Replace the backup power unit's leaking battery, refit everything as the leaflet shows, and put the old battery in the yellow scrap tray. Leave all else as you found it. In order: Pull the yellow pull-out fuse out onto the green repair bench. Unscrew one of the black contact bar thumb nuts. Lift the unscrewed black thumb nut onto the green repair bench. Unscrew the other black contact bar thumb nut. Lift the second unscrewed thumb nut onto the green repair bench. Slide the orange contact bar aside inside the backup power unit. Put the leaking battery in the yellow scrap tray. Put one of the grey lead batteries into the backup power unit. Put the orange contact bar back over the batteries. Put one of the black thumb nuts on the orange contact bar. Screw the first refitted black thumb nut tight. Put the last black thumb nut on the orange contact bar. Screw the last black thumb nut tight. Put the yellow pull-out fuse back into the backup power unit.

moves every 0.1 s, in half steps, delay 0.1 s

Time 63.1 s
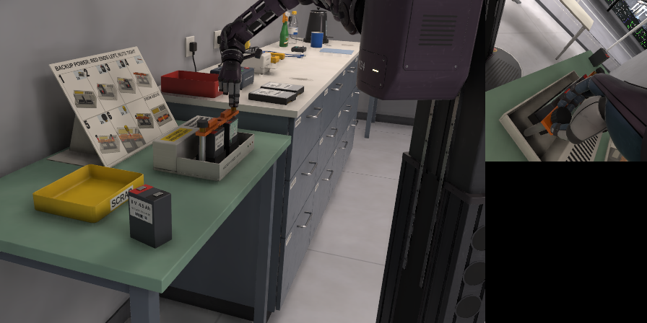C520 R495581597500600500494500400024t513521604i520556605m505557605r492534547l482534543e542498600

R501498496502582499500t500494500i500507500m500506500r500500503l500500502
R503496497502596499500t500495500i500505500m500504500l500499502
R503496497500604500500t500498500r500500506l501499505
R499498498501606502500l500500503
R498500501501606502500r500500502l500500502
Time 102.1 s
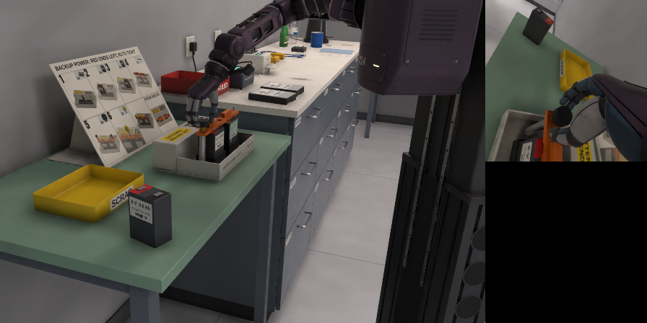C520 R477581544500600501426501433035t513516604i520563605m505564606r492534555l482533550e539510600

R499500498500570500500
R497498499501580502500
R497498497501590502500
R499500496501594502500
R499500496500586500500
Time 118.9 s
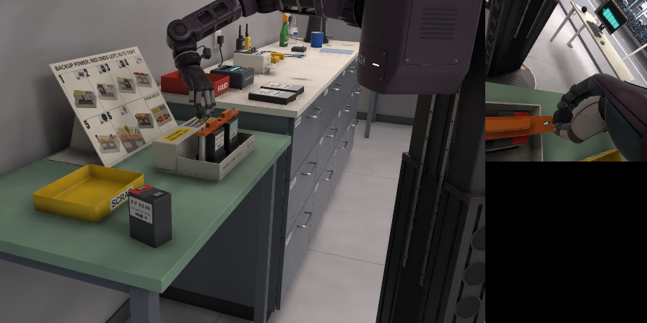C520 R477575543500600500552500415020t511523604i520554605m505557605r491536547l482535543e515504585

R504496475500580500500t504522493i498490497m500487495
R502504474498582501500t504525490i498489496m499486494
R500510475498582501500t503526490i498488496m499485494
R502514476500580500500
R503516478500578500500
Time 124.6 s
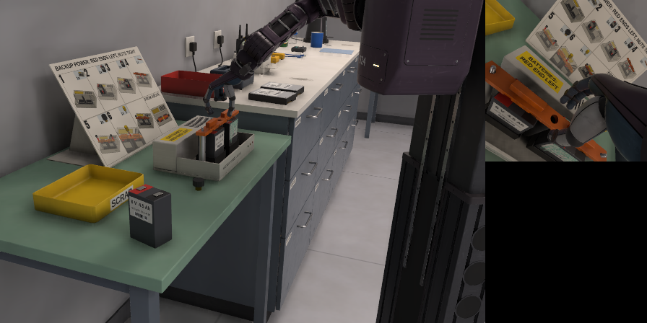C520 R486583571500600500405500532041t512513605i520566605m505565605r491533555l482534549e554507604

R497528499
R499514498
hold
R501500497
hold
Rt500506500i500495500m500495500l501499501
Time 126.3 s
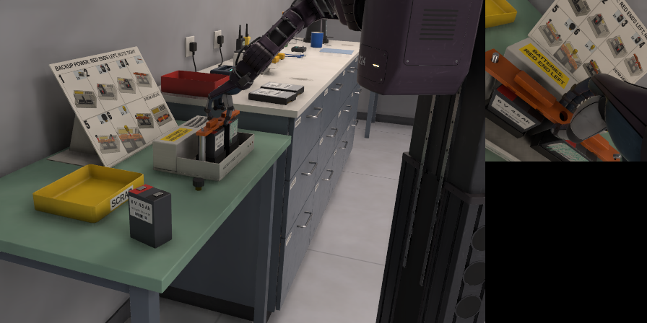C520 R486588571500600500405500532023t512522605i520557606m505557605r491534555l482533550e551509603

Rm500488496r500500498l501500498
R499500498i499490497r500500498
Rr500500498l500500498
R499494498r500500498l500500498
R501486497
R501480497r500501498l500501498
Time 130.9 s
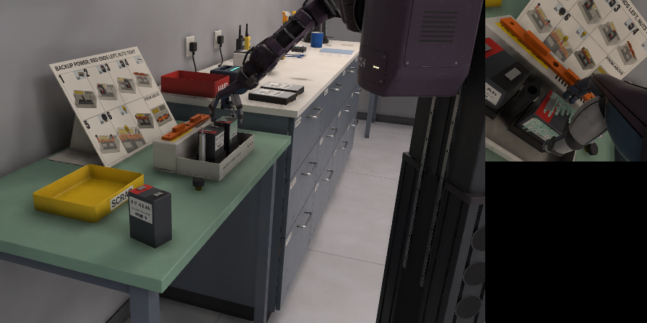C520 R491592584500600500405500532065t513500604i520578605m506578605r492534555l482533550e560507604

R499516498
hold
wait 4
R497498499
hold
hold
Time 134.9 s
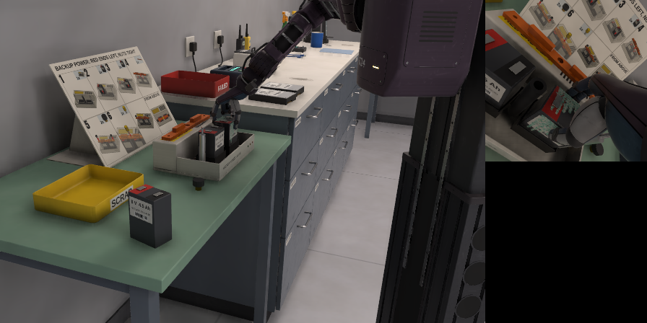C520 R490595583500600500405500532041t513514605i520567606m505567605r492534551l483533546e558508604

R501454496r500500498l500500498
R502442493
R501440496
R500442500r500501498l500501499
R501432502
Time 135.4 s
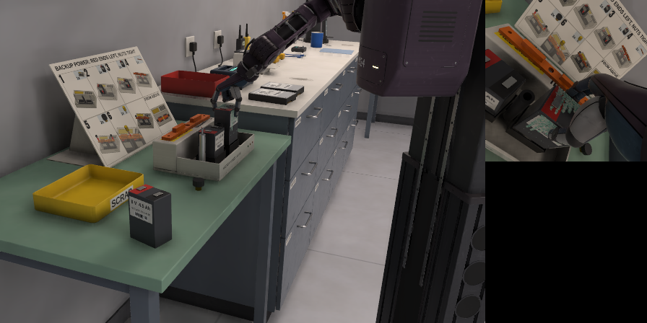C520 R491584583500600500405500532041t513513605i520567606m506567605r492534549l482533544e564505605

R501418502
R499408496
R490408489r499501499l500501500e516494499
R470416481
R450432477
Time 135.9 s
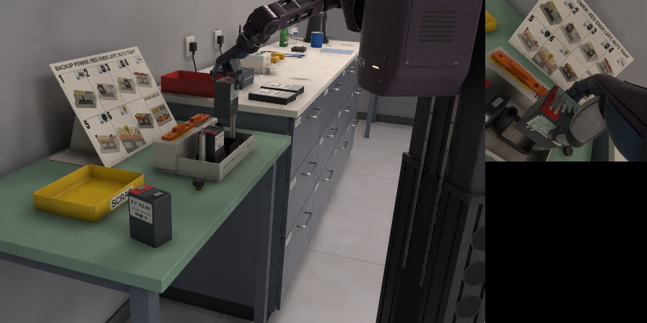C520 R490564584500600500405500532041t513513605i520566606m506566605r492535547l482535543e571501604

R427454466
R410470453
R408480437
R412486425
R420494416
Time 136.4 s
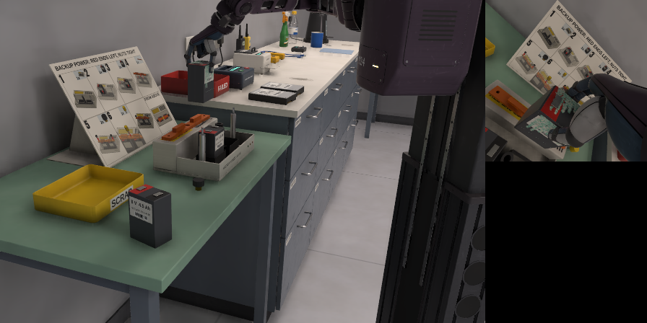C520 R471553574501600500405501532041t513513605i520566606m506566605r491536547l482535543e550506603

R427502411
R434506409
R440506407e409512445
R442504406e413494439
R442504406e417480432
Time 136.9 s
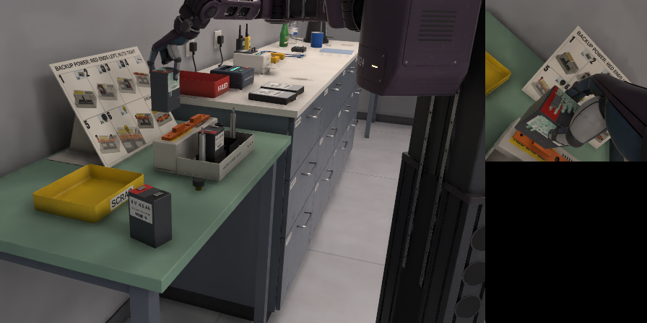C520 R451556551501600500405501532041t513513605i520566606m506566605r491536547l482535543e522513591

R440508402
R439510403
R439510405
R439506411
R441512410
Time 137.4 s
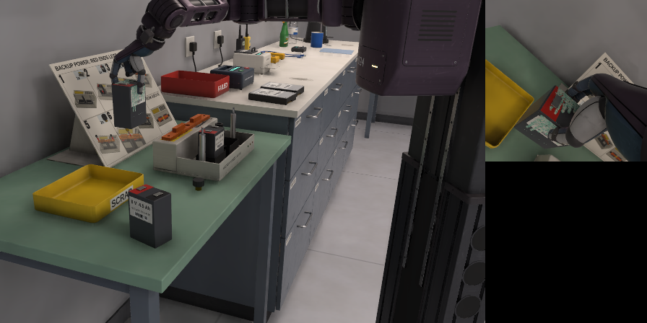C520 R434559527501600500405501532041t513513605i520566606m506566605r491536547l482535543e502512570

R444524412e453462396
R449544420e461456393
R453552438
R475564458
R489562481
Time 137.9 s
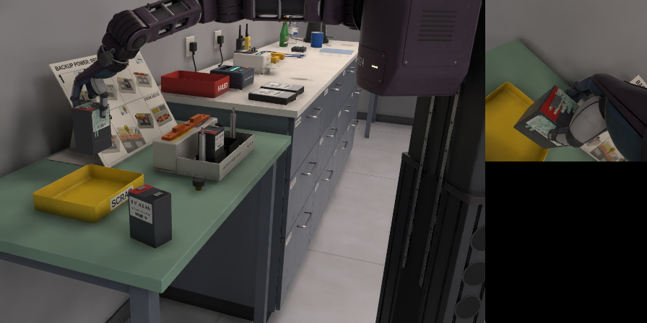C520 R418569505501600500405501532041t513513605i520566606m506566605r491536547l482535543e490510542

R501552496
R506538498
R506518498
hold
hold
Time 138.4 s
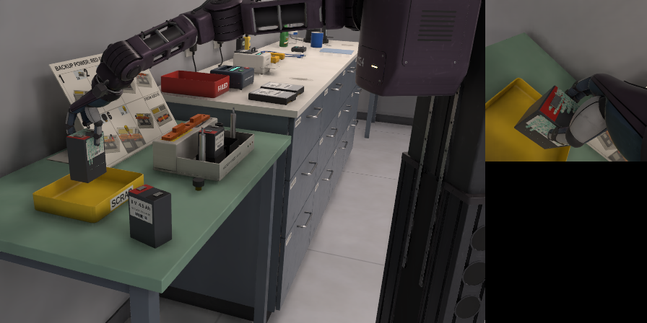C520 R417582502500600500405500532041t513513605i520566606m506566605r491536547l482535543e490518536

hold
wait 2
R504492499
R506490500
hold
R506492498
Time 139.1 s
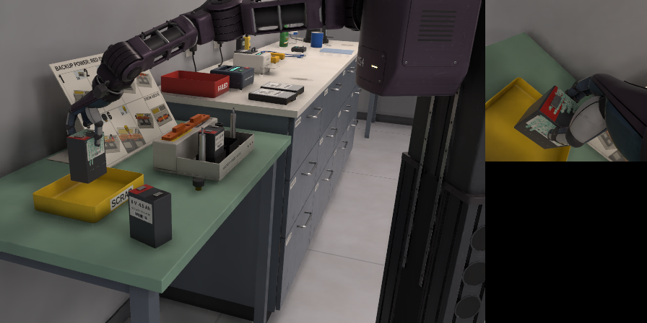C520 R417582503500600500405500532041t513513605i520566606m506566605r491536547l482535543e490518537

hold
hold
R504508501
R507524502498500501500
R506536500t503543482
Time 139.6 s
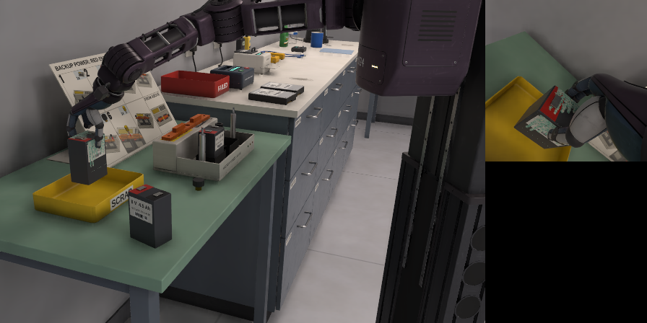C520 R417584503500600500405500532041t513513605i520566606m506566605r491536547l482535543e490519537

R506538500498500501500
R506534498
R506526498
R506518498
R504510499
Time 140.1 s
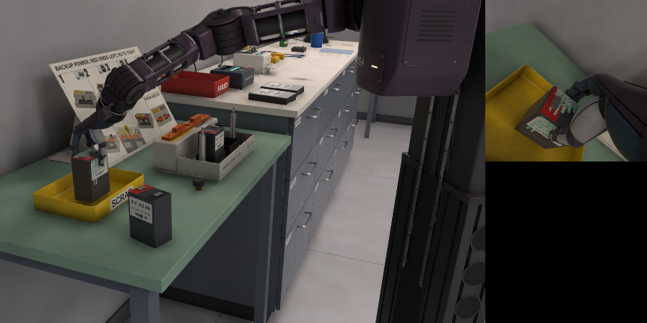C520 R418595503500600499405501532041t512513605i520566606m506566606r491536547l482535543e491525535

R503500497
R503500497
hold
hold
R502494499
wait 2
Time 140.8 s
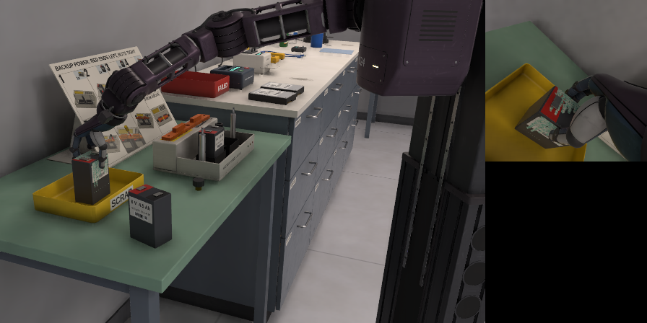C520 R418595503500600499405501532040t512513605i520566606m506566606r491536547l482535543e491526534

hold
R504494499t506543481
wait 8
R504500499t503528492i499486497m499485496
R506504498t500505500i500498500m500497500
Rt500498500i500502500m500502500
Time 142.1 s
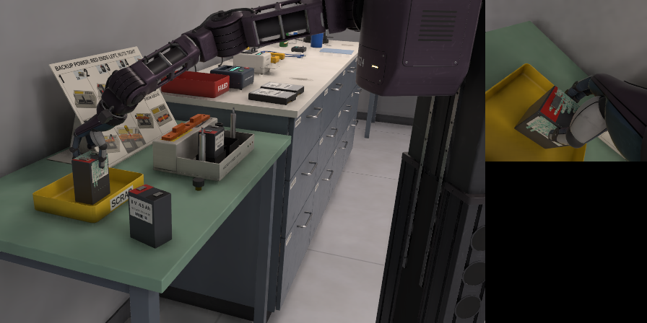C520 R418596503500600499405500532041t512513605i520566606m506566606r491536547l482535543e491526534

Rt500497500i500504500m500504500
R503502497t500491499i500507500m500507500r500499501l500499501
R501498497t500484498i499516499m500516499r500498503l500500502
R501480497t500489499i499512499m499511499r500499505l500498504
R500464500t500495500i500503499m499503499l500499502
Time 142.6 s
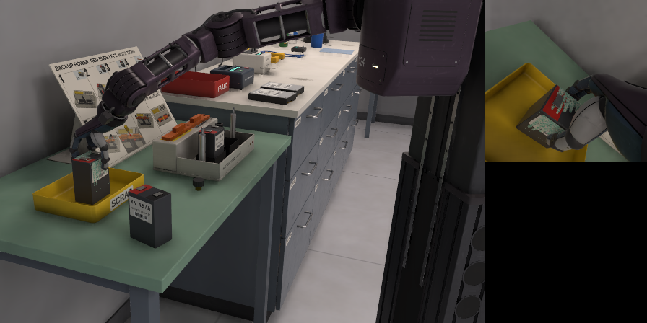C520 R418596502500600499405501532060t512504604i520576606m506576606r491535548l482535544e491527534

R502454499t500501501i500496500m499497500r500500502l501498503
R508456497500496500500r500500502l501499503
R520462485500490500500m500498500
R534470469500482500500r500500502
R546480454500468500500r500500502l500500501
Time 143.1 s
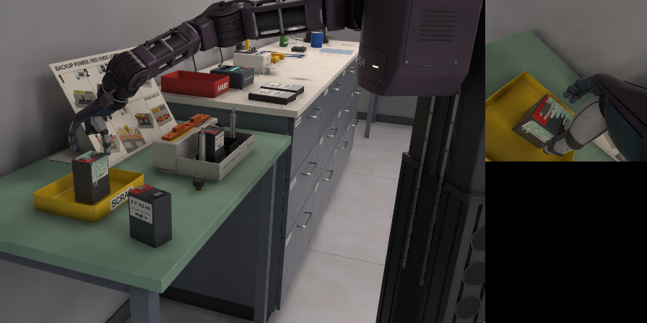C520 R420586501500600499404500529067t512500604i520578605m505579605r491534553l482532549e491521539

R557490444502454499500t500501500e502484525
R564492435502442499500e502484523
R571490429500432500500r500500501e503486522
R573492424499426498500e503490516
R572494422500424500500e499488503
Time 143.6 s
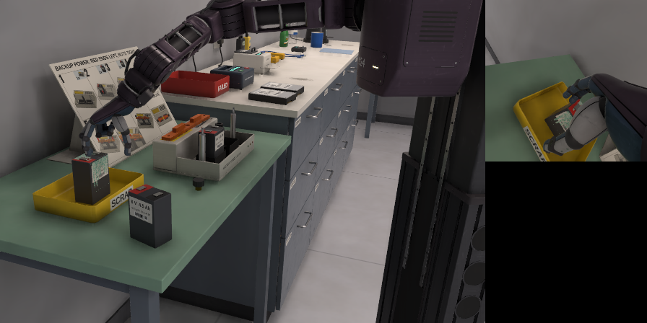C520 R434583486500600500401500485065t512501605i520578605m505578605r491534555l482532550e491517545

R572494422500426500500
R572492426500432500500
R565494433500444500500
R557500444500456500500
R546506454500468500500
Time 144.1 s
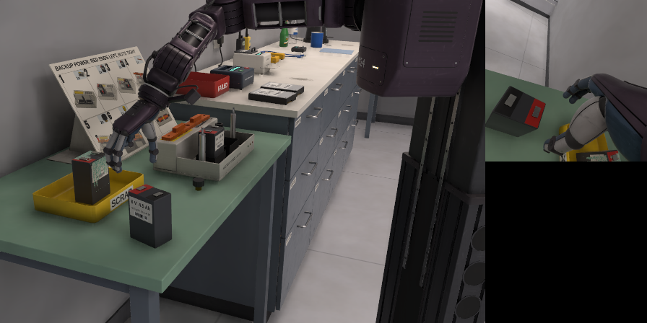C520 R452581467500600501429500430065t512501605i520578605m505578605r491534555l482532550e491515543

R533512467499480498500
R519520483499490498500
R508524493500496500500
R503516497
R504506499500498500500
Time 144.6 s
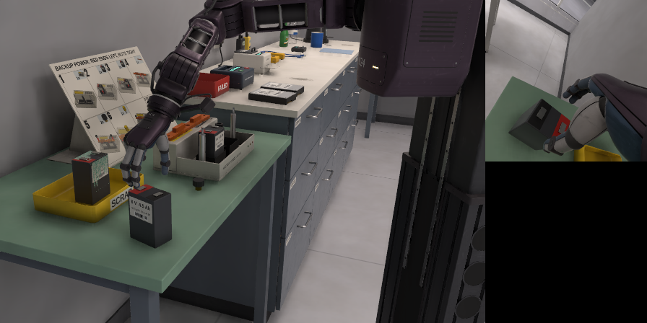C520 R459585460500600500442500419065t512501605i520578605m505578605r491534555l482532550e490517539

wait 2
R501498497
hold
R501506497
R502520499500498500500
R503532501500496500500
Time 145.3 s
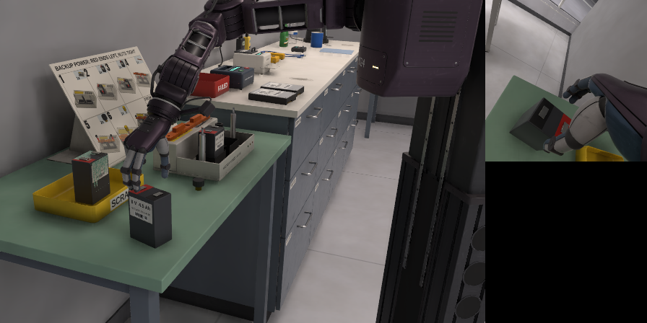C520 R459587460500600500443500418065t512501605i520578605m505578605r491534555l482532550e490518539

R502536499
R502534499501498502500
R502526499
R502516499
hold
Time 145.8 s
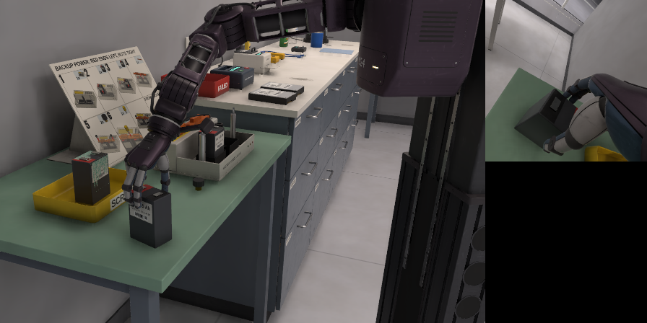C520 R459595460500600501445500417065t512501605i520578605m505578605r491534555l482532550e491523537

hold
R502500499
hold
Rt500505500i500494500m500495500
hold
R503500497i500494500m500495500
Rt500504500i500494500m500495500
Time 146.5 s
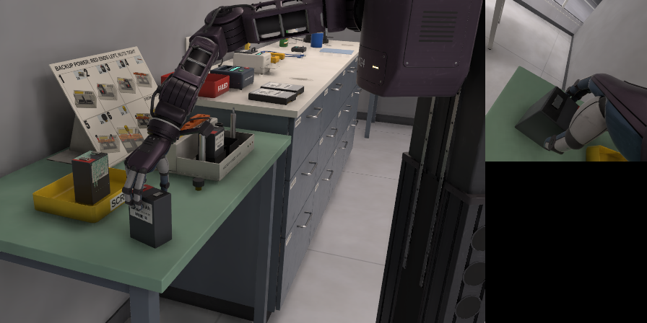C520 R458596460500600501444500417058t512504605i520574605m505575605r491534555l482532550e491524537

Rt500504500i500494500m500495500
R502500499t500504500i500495500m500495500
Rt500504500i500500501m500495500
R502498499t500504500i500501500m500495500
Rt500504500m500501500
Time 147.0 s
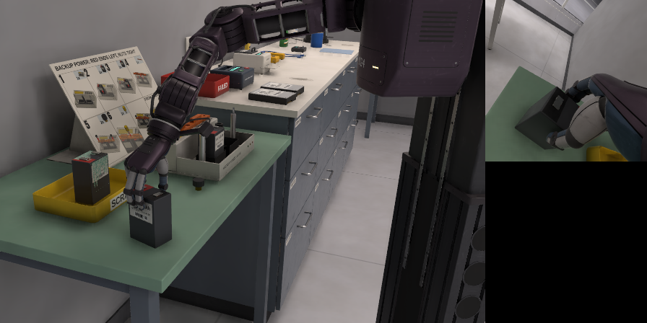C520 R458596460500600500444500417046t512510605i520569606m505568605r491534555l482532550e491524537

R502500499t500504500
Rt501515498i499493499m500492498r500500499
Rt502530492i499484498m500482496r500500497l500501498
Rt504541483i498477495m499476492l501500498
Rl501500498
R504500499t504542483i498477495m499476492r500500498l501500498
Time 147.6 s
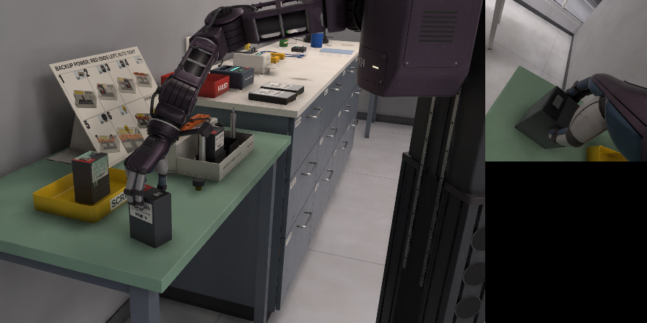C520 R458596460500600501444500417041t513514604i520567605m505567605r491534553l482533548e491524537

Rr500500498
R502492499r500500498l500500498
R500478500
R503462503500494500500t505542482r500500498l500500498
R508448510498482501500
R515444518500466500500
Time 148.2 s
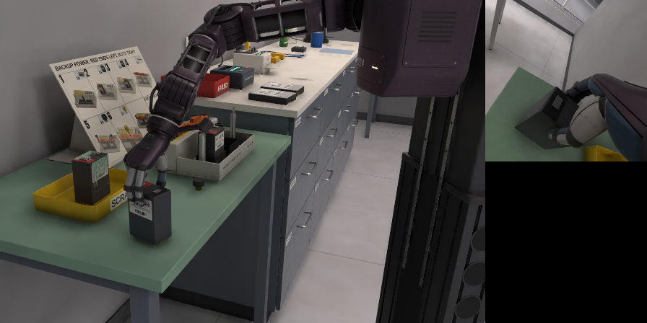C520 R458594461500600501446501416041t512513605i519567605m505566605r492534550l482533545e491522538

R519446523500456500500t504543482r500501498l500501499
R522450526500448500500
R523456530500444500500
R525458529500440500500
R524460527499440498500
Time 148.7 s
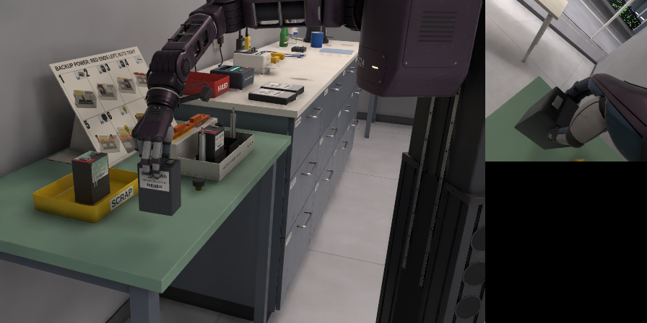C520 R463582467499600501483501401041t513513605i519567605m505566605r492535548l482534543e492514547

R523462528499438498500
R523462528500438500500
R523464528500440500500e500498500
R524462527499440498500e499492496
R524464527499440498500e497490492
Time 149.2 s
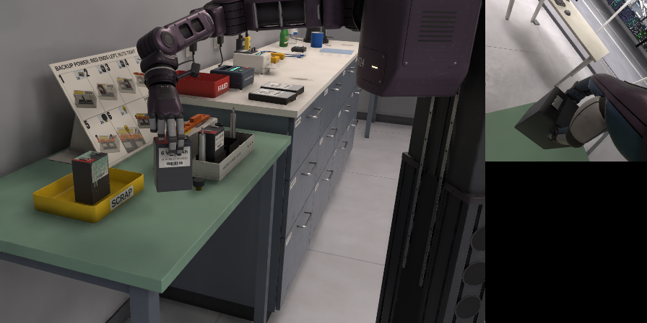C520 R468574475499600500537500407041t513513605i519567605m505566605r492535548l482534543e493517550

R525464529500440500500e494480489
R523464530500440500500e494464487
R523462530502442499500e493450486
R523462530502448499500
R523464530502454499500
